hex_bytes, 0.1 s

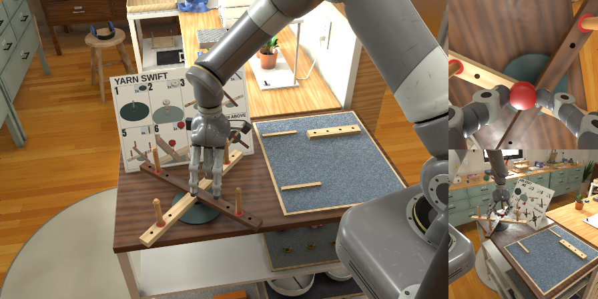R -56 752 837, 0 100 -3, -21 -3 -98, 27, tips 0 -27 175, 30 95 176, 0 23 177, -30 95 176. Base. Camera 885, -2 64 77, 100 4 0

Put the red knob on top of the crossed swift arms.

73C84E8288048026C7EB2800800800800800800800800800800800800800800800
